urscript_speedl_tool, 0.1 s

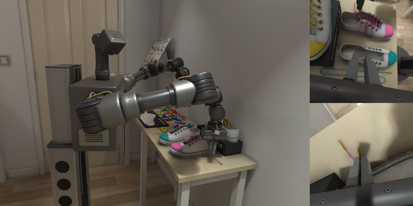R 297 462 875, 0 100 0, -100 0 -4, 2. L 205 293 1130, 13 81 -58, -98 0 -21, 12. Base. Camera 507, 1 25 97, 100 -4 0

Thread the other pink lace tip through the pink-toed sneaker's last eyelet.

speedl(in_tool([-0.006, -0.007, -0.191, 0.27, 0.01, -1.41]), a=5) # right
rq_move(255) # right
speedl(in_tool([0.003, -0.007, 0.001, -0.02, -0.03, 0.06]), a=5) # left
rq_move(226) # left
set_base([0.000, 0.000, 0.00])
